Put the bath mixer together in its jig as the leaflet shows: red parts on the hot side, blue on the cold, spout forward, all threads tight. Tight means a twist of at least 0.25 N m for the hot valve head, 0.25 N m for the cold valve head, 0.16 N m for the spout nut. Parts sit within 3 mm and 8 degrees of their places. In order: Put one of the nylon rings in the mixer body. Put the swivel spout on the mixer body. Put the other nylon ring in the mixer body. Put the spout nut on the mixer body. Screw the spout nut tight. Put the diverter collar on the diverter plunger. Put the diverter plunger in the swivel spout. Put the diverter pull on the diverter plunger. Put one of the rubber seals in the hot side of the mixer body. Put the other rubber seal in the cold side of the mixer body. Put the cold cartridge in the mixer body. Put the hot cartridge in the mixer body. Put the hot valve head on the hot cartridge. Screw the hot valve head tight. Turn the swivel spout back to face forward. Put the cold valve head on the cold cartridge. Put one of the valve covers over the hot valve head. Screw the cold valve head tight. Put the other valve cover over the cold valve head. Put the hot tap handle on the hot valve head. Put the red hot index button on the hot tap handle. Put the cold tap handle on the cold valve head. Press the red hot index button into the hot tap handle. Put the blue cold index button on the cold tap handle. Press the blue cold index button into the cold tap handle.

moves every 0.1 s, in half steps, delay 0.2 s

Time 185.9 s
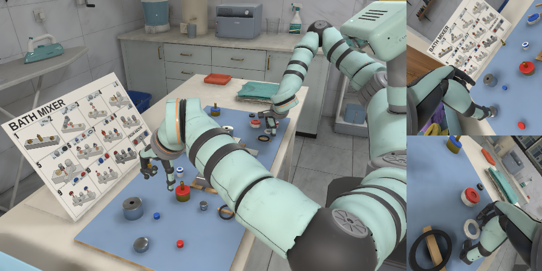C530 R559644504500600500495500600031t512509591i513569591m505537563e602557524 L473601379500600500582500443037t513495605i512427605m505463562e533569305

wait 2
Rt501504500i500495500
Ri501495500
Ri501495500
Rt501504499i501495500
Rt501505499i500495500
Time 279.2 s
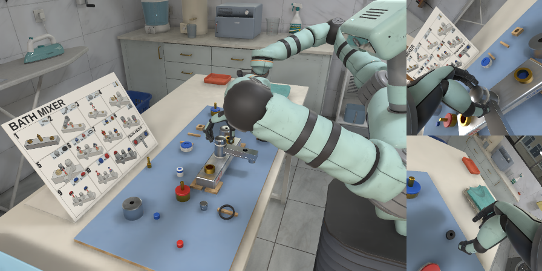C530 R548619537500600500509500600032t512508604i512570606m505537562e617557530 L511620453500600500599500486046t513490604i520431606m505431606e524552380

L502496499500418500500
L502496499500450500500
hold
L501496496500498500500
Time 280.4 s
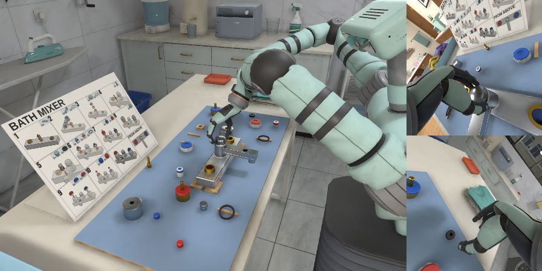C530 R548619537500600500509500600032t512508604i512570606m505537562e617557530 L510619454500600500587500549035t513484604i520436606m505437606e534548394

Lt500498500i500502500m500503499
Lt500490498i499505499m500506498
Lt501484496i499508498m500510497
hold
Lt500487497i499508498
L503496497500504500500i499508498
L503498497500526500500
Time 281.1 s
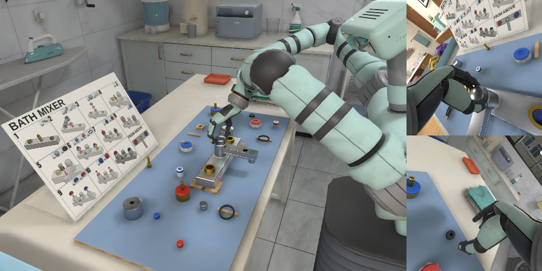C530 R548619537500600500509500600032t512508604i512570606m505537562e617557530 L510619453500600500587500549028t514481604i520441606m505440606e534548394

L502498499500550500500t500486497i499509498
L503498497500560500500t500484496m500510497
L504498495500562500500t500482495i499510497m500511496
L504498495500562500500t500481495i499511497m500512496
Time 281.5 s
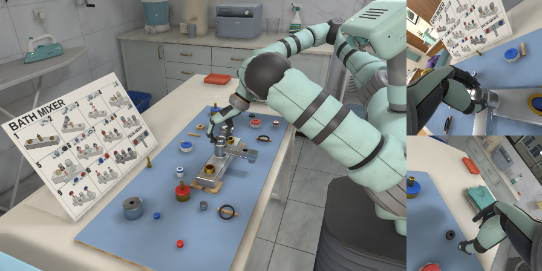C530 R548619537500600500509500600032t512508604i512570606m505537562e617557530 L510619453500600499597500526027t514481604i520442606m505440606e531549390

L504498495500562500500
L504498495501562498500
L504498495501562498500
L504498495501562498500
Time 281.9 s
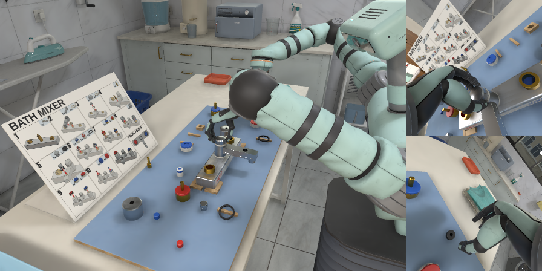C530 R548619537500600500509500600032t512508604i512570606m505537562e617557530 L511619453499600499596500473027t514481604i521442605m506440606e521555375

L502498494501562498500
L502498494502562501500
L502498494502562501500
L502498494501562498500
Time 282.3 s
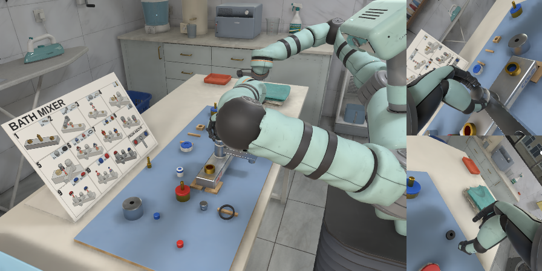C530 R548619537500600500509500600032t512508604i512570606m505537562e617557530 L511619452499600499577500436027t514481604i521442605m506440606e516561366

L502498494501562498500
L500498494500562500500
L499498496500562500500
L499498496501562498500
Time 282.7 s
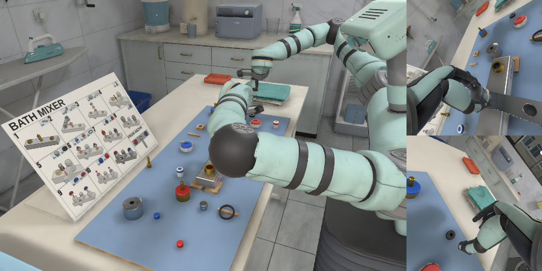C530 R548619537500600500509500600032t512508604i512570606m505537562e617557530 L511619452499600500540500408027t514480604i521442605m506440606e513570357

L499498496501562498500
L499498496500562500500
L499498496500562500500
L497498495501562498500
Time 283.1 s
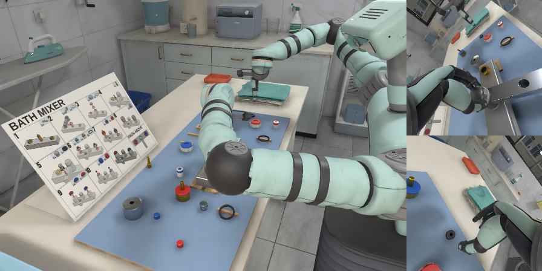C530 R548619537500600500509500600032t512508604i512570606m505537562e617557530 L511619451499600500494500400026t514480604i521442605m506440606e511578355

L499498496501562498500
L499498496500562500500
L497500497500562500500
L497500497500562500500
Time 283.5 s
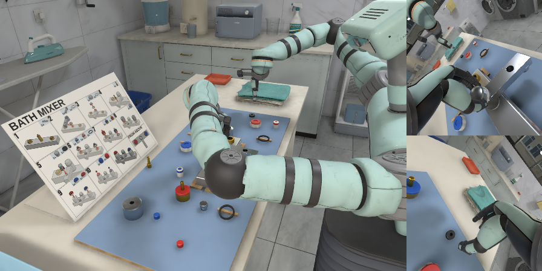C530 R548619537500600500509500600032t512508604i512570606m505537562e617557530 L510619451500600501449500414026t514480604i521442605m506440606e510585361

L499500498500558500500
L499500498500536500500
L499498498498514501500
hold
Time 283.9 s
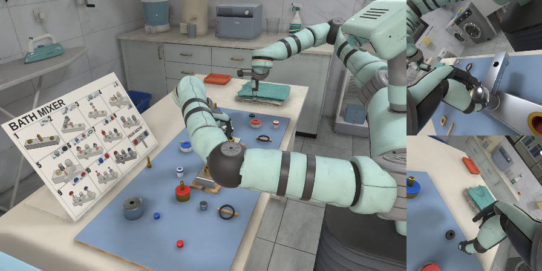C530 R548619537500600500509500600032t512508604i512570606m505537562e617557530 L509620451500600501417501444026t515480604i521442605m506441606e512588372

L499498496500500500500
hold
Lt498486496i498508498m500508497
Lt499495499i499503499m500503499
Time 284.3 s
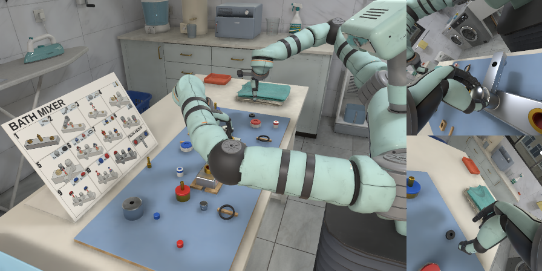C530 R548619537500600500509500600032t512508604i512570606m505537562e617557530 L509619451500600501416501446026t516480604i521442605m505441606e512587374

Lt500501500i500499500m500499500
Lt500502500m500499500
Lt500502500i500499500m500499500
Lt500503500i500498500m500498500
Lt499505500i500494500m500495500
Lt498507500i499491499m500492499
Lt497506500i499494499m500495499
Li499497500
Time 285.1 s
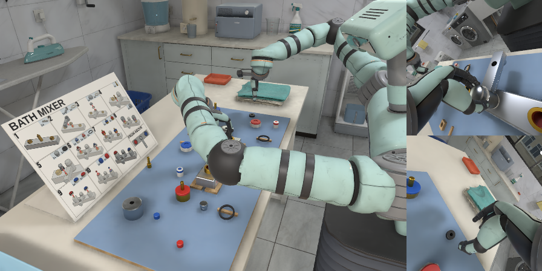C530 R548619537500600500509500600032t512508604i512570606m505537562e617557530 L509620451500600501416500446035t516484604i521437606m505436606e512587374

hold
hold
L501498498500494500500i500501500
L503498497500462500500
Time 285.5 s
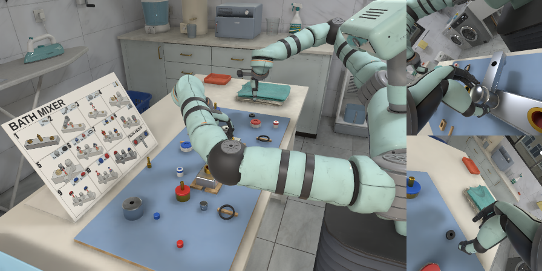C530 R548619537500600500509500600032t512508604i512570606m505537562e617557530 L509620451500600501416500446046t513490605i520431605m505431605e512587374

L503498497500428500500
L504498495500414500500e489484430
L504498495502410501500
L503496497502410501500
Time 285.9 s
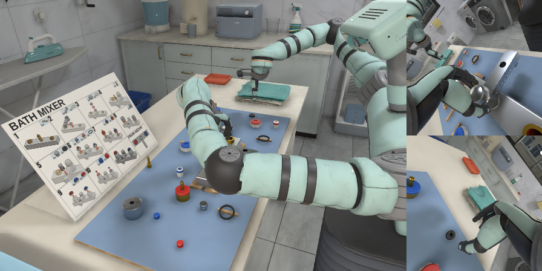C530 R548619537500600500509500600032t512508604i512570606m505537562e617557530 L510620451500600499441499419046t513490604i520431605m505431605e511587367

L502494499502410501500
L504496499502410501500
L504496499502412501500
L502496499500412500500
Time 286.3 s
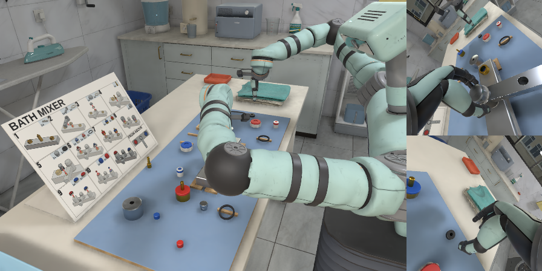C530 R548619537500600500509500600032t512508604i512570606m505537562e617557530 L511620451499600499515499401046t513490604i520431605m505431605e511574355

L504496501500410500500
L502496501500410500500
L502496501499412502500
L502496501499410502500
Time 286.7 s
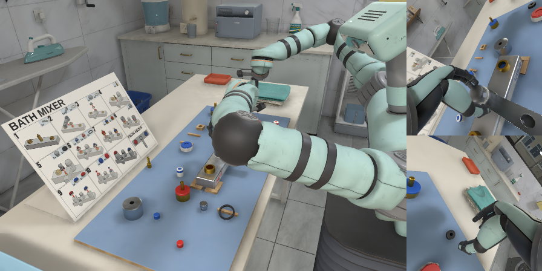C530 R548619537500600500509500600032t512508604i512570606m505537562e617557530 L511620452500600500568499427046t513490604i520431605m505431605e514565360

L502496501499410502500
L502496501498410501500
L501496498498410501500
L501496498498410501500
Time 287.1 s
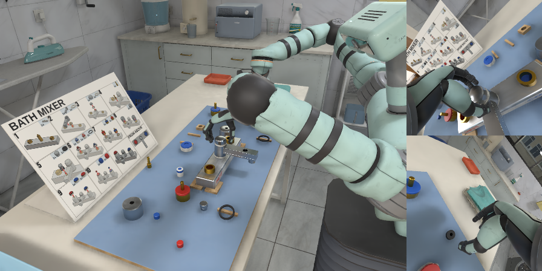C530 R548619537500600500509500600032t512508604i512570606m505537562e617557530 L511620453500600500599500486046t513490604i520431605m505431605e521554375

L502496499500418500500
L502496499500450500500
L503496497498482501500
hold
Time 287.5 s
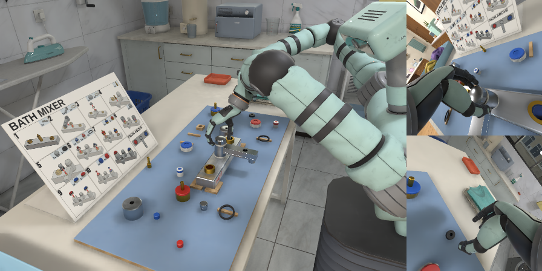C530 R548619537500600500509500600032t512508604i512570606m505537562e617557530 L510620454500600500588500547046t513490604i520431605m505431605e533548392

L501498496
hold
hold
hold
L501498498
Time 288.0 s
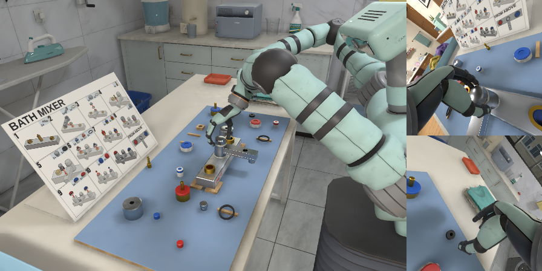C530 R548619537500600500509500600032t512508604i512570606m505537562e617557530 L510620453500600499587501550046t513490604i520431605m505431605e535548395

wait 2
Lt500497500i500503500m500502500
L501494496t500495500i500505500m500505500
Li500505500
L501496498501504498500t499496500i500505500m500505500
L502498499501522498500t499496500i500505500m500505500
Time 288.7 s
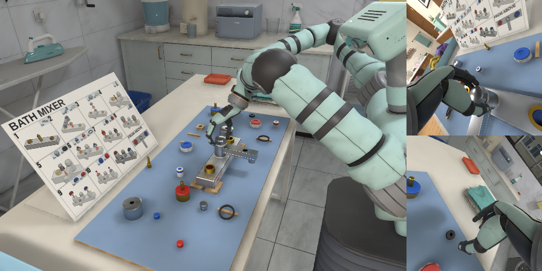C530 R548619537500600500509500600032t512508604i512570606m505537562e617557530 L510620453500600499587501550039t513486605i520436605m505435605e535548395

L503500497502542501500t500496500i500505500m500505500
L502498494502550501500t500496500i500505500m500499500
L503498497500552500500t500496500i499500500m500499500
L502496499500552500500i499503499m500502499
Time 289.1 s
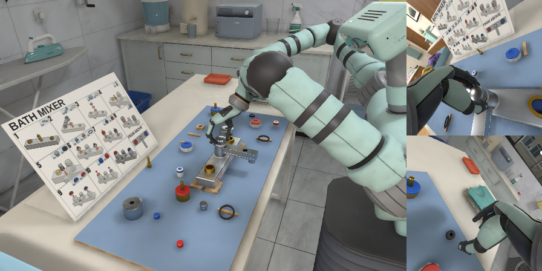C530 R548619537500600500509500600032t512508604i512570606m505537562e617557530 L510620453500600500596500530031t513483605i520440606m505438605e532548391

L501496496500550500500t501490498i499506499m500507499
L502498494500550500500t501484496i499510498m500509498
L502498494500552500500t500482495m500508498
L501496496501550498500t498482494i499511497m500510497
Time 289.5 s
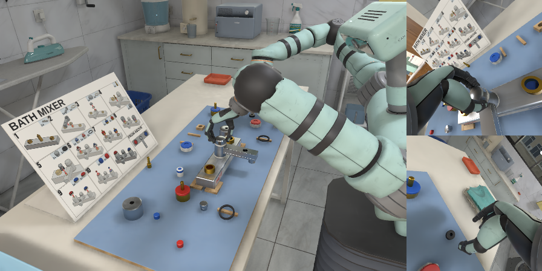C530 R548619537500600500509500600032t512508604i512570606m505537562e617557530 L511620453499600499599500485027t515480605i520441605m505440605e523552378

L501496496502546499500t496482495
L501496496502530501500t495483495
L501496496500512500500t493482495
hold
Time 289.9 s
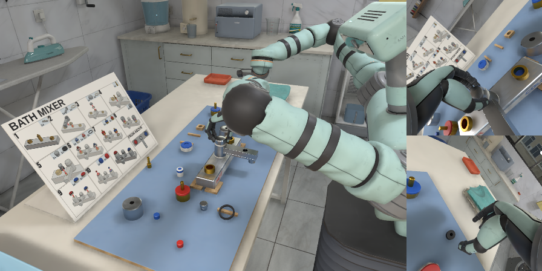C530 R548619537500600500509500600032t512508604i512570606m505537562e617557530 L511620453499600500590501456026t518480604i520442605m505441605e519557371

hold
Lt492479493i499512497m500510497
Lt493471488i498516495m500514495
L503496497500514500500t493470488
L504496495500526500500t492470488i498516495m500515494
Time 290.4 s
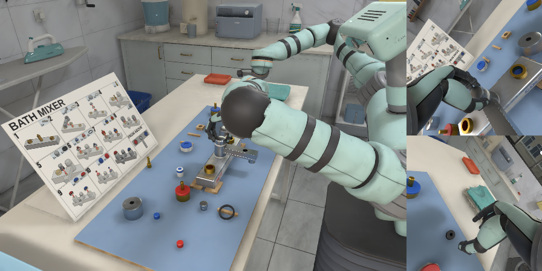C530 R548619537500600500509500600032t512508604i512570606m505537562e617557530 L511620453499600499589500455025t518480604i520442605m505441605e518558369

L502496494501532498500
L502496494501532498500
L502496494500532500500
L502496494500530500500t490471488
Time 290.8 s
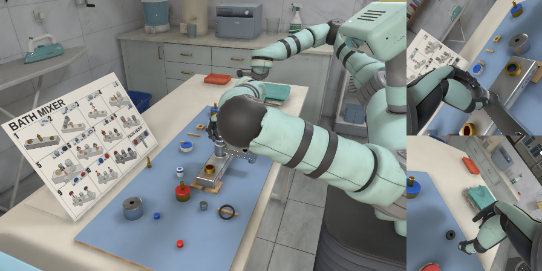C530 R548619537500600500509500600032t512508604i512570606m505537562e617557530 L511620452500600499578500437025t518479604i520442605m504441605e516561365

L502496494502520501500
hold
Lt486471487
hold
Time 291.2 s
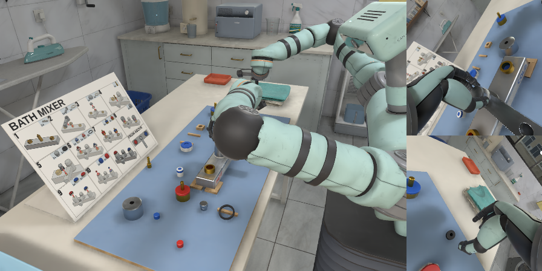C530 R548619537500600500509500600032t512508604i512570606m505537562e617557530 L511620452499600500569501427024t520479604i520441605m503441605e515564362

Lt491477492i499513497m501512496
Lt495492498i500505499m501504499
Lt500501500i500499500m500499500
Lt499502500m500499500
L501498496t499502500i499499500m500498500
Lt499502500i500499500m500498500
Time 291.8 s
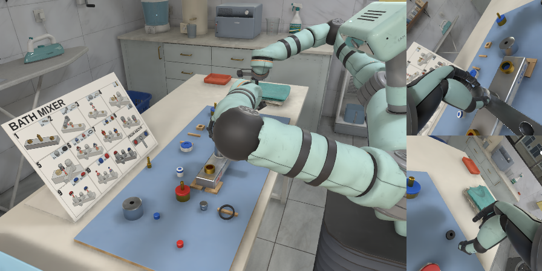C530 R548619537500600500509500600032t512508604i512570606m505537562e617557530 L511620452499600500568501427028t522480604i520439606m503440605e515564361

Lt498507500i500495500m500495500
Lt494511500i500491499m501491500
Lt493508500i500493499m502493500
Lt495504500i500497500m502497500
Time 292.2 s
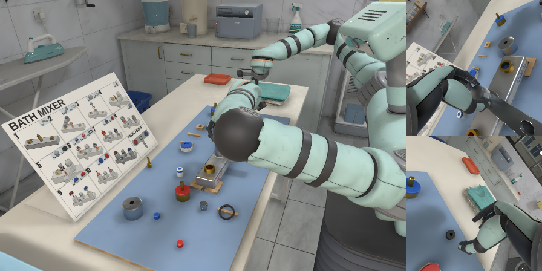C530 R548619537500600500509500600032t512508604i512570606m505537562e617557530 L511620452499600500568501427040t519487604i520434606m503434605e515564361

Lt497500500
Li500501500m501501500
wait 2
Rt501499501i501501500m500500501
Rt500495501i502506500m499501510
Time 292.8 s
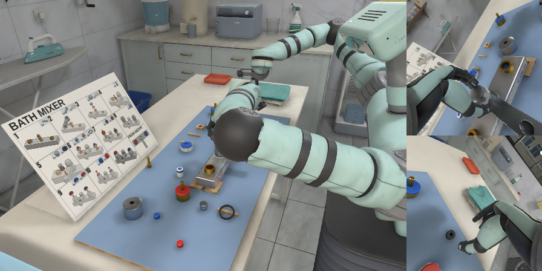C530 R548619537500600500509500600033t512508604i512570606m505537562e617557530 L511620452499600500568501427046t513490604i520431605m505431605e515564361

Rt500489500i504512500m499512529
Rt500485499i505515499m499531539
Rt500486498i505510499m501548530
Ri504507498m501541513
Ri502503499
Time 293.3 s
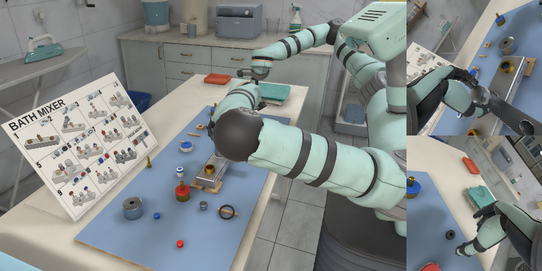C530 R548619537500600500509500600062t512495605i517585605m504556599e617557530 L511620452499600500568501427046t513490604i520431605m506431605e515564361

Rm500509500
Rm500504500
R502498499500498500500t500504501i500496501m500497500 L501494496
R502506501500492500500 L503480497
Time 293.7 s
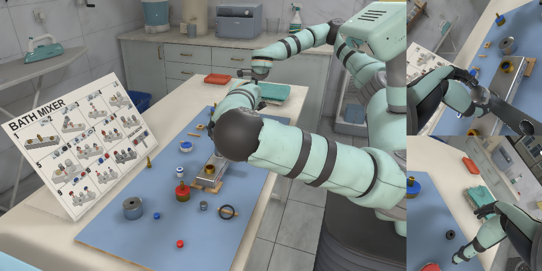C530 R548619537500600500509500600081t512490603i520589604m505588605e617557530 L511620452499600500568501427046t513490604i520431605m506431605e515564361

R500514500500486500500t500507501i500495501m500498500 L503464497
R501516502500482500500t501506501i500495501m500495500 L492462498
R501518502500482500500t501506500i500494500m500492500 L478468496
R501518502500482500500t500505500m500495500 L459482496t500495500i500502500m500503499
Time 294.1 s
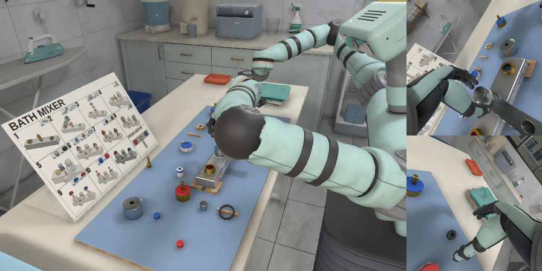C530 R548621537500600500501500600077t512495604i520584605m505586605e619559531 L511615452499600500568501427046t513490604i520431605m506431605e515562360

R499518502500482500500t500505500i500495500m500494500 L441496495t499498500m500503500
R499518502499482502500t500505500i500495500m500495500 L423506494500500500500t500496500i500502500m500502500
R501518502499482502500t500507500i500493500m500493500 L412512495500500500500t500489498i500506499m500505499
R501518502502482501500t500505500i500490500m500493500 L410516494t500497500i500504500m500503500
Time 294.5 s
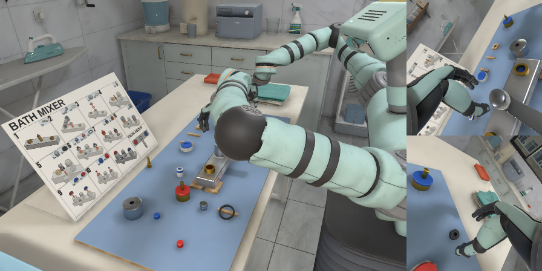C530 R547626538500600500487500599063t513502604i520577605m505578605e621562532 L500613451500600500568500427041t513487604i520433605m505434605e514565359

R499518502502484501500t500505500i500495500 L410518492t500494499i500504500m500504499
R500518500500490500500t500504500i500496500m500495500 L409518492t500502501i500500501m500501501
R500518500t500504500m500496500 L408520494t500498500i500501500m500501500
R500520500t500503500i500497500m500498500 L410522494t500490498i500506499m500505499
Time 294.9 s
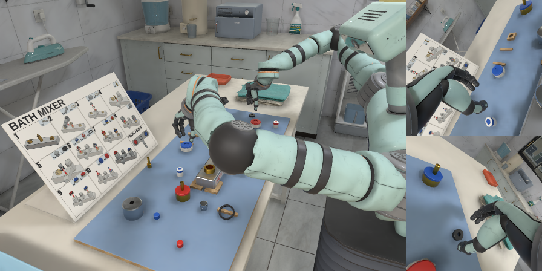C530 R547631539500600501476499597049t513507605i520568605m505571605e623563533 L482616450500600499568499426032t513482604i520437605m505437605e512571360

R501520498t500511499i500494499m500495499 L416524496t500499500i500501500m500501500
R502520499t500501500i500499500m500499500 L430532498t500493499i500504500m500504500
R502518499i500502500 L448540501t500505502i500500501m500500501
L466540501t500504501
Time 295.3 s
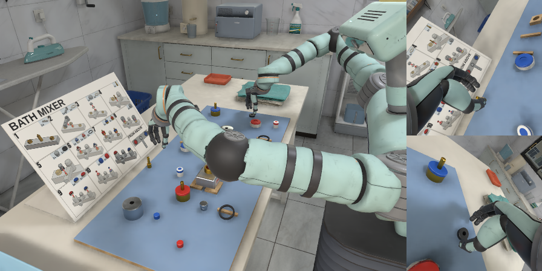C530 R547636539500600500474500597040t513513604i520565605m505566605e622565534 L462622450501600499568499426023t513476603i520441605m505441604e511579367

L482536499i500499500
R503496497 L492530498m500499500
L501526498t500501500e504514514
L502514499
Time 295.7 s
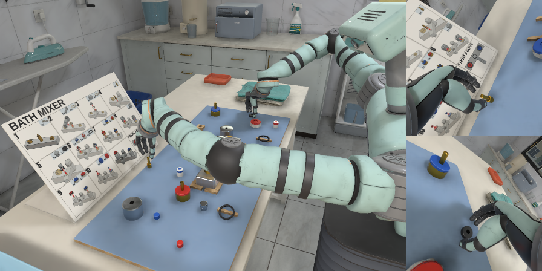C530 R547639539500600500474500597041t513512604i520567605m505566605e621566534 L453631450500600500568500426026t513480605i520441606m505441605e512586373

R501496498
hold
L503496497
hold
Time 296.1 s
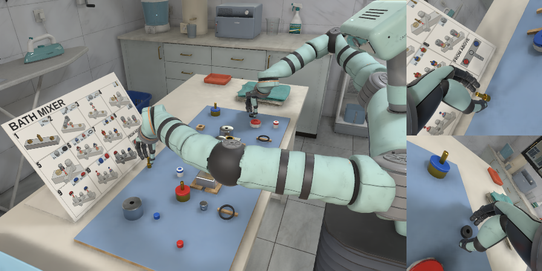C530 R547639539500600500474500597042t513512604i520567605m505566605e621566534 L452635450500600500568500427027t513481604i520441605m505440605e512588374

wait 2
L506494495
hold
R501494496
hold
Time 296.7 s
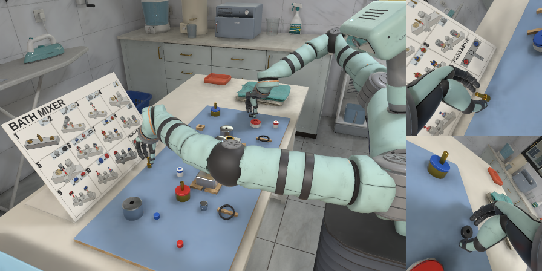C530 R547639539500600500474500597042t513512604i520567605m505566605e621566534 L453635450500600500568500427027t513481604i520441605m505440605e512588374

R501496498
R501498498t500502500i500499500m500499500 Lt500499500m500501500
R503502497t500506499i500497500m500497499 Lt500494499i500502499m500503499
R504504495t500504500i500496500m500496500 Lt500498500i500502500m500502500
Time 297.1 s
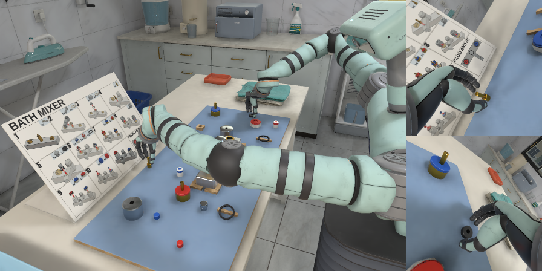C530 R547639539500600500474500597041t513512604i520567605m505566605e621566534 L453634450500600500568500427027t513481604i520441605m505440605e512588374

R503502497t500503500i500498500m500498500 L504496495t500496500i500504500m500505500
R503500497i500499500
Rt500502500i500498500m500499500 L503496497t500501500i500499500m499500500
Rt500507499i500496499m500496499 Lt500496499i500501500m500501499
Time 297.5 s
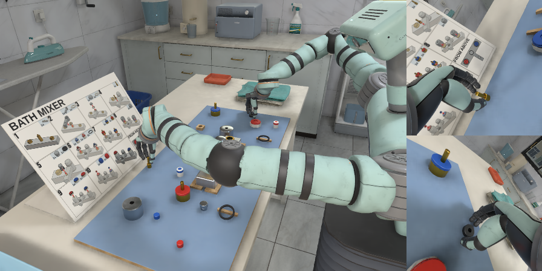C530 R547640539500600500474500597034t513517604i520564605m505563605e620566534 L453634450500600500568500427020t513477604i520444605m505444605e512587373

Rt500499500i500499500m500499500 Lt500499500m500501500
Rt500503500i500496500m501496500 Lt500497500i500504500m500504500
Rt500502501m501496501 Lt500497501i500504501
Ri500496500m500496500 Li500504500m500504500
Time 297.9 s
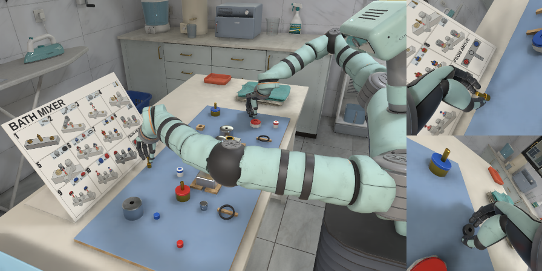C530 R547640539500600500474500597029t513519604i520561605m505561605e621566534 L453634450500600500568500427016t513475604i520445605m505446605e512587373

Rt500504500i500496500m500495500 Lt500496500i500505500m500504500
Rt500505500i500496500m500495500 Lt500495500i500506500m500504501
Rt500505500i500496500m500495500 Lt500495500i500505500m500504500
Rt500501499i501500500m500499499 Lt500495500i500506500m500505500
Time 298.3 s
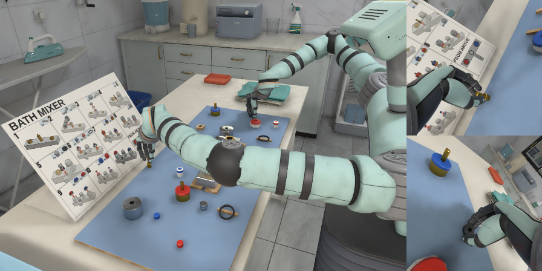C530 R547640539500600500474500597021t513522605i520556605m506556605e621566534 L453634450500600500568500427008t513471605i520450606m505451605e512587373

Rt500506498i500498499m500497498 Lt500494500i500506500m500505500
Rt501511497i499496499m499496498 Lt500497499i499503499m500501500
Rt501513497i499495499m499494498 Lt500492497i498504498m500502498
Lt501488495i498504497m500504497
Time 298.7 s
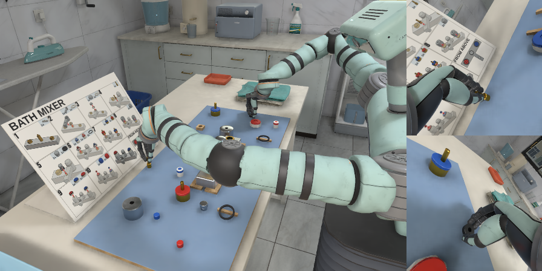C530 R547640539500600500474500597019t513523604i520555605m506554605e621566534 L453634450500600500568500427000t513467606i521455606m505455606e512587373

Ri499493498m500494498 Lt502487495i499504497
Lt502486495i499507497m500507497
hold
hold
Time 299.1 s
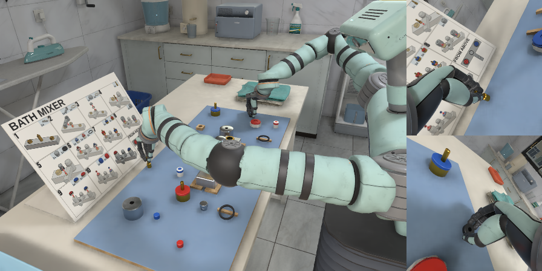C530 R547640539500600500474500597017t513525604i520555605m505554605e620566534 L453634450500600500568500427000t513465604i520455605m505455605e512587373

Li498505498m499504498
hold
Lt501493497
hold
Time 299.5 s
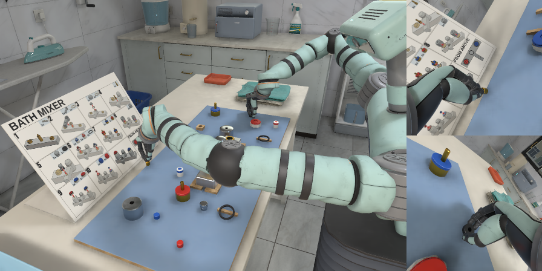C530 R547640539500600500474500597017t513525605i520555605m505554605e621566534 L453634450500600500568500427000t513459603i520459605m505458604e512587373

R501494498 L503492497
R501486498 L503486497
R502480499 L503482497
R502480499 L505480497
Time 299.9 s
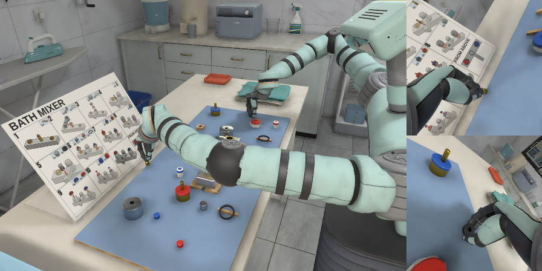C530 R547640539500600500474500597017t513525605i520555605m505554605e620566534 L453634450500600500568500427000t513459602i520459605m505458604e512587373

R501484498 L505484497
L503492497
hold
hold
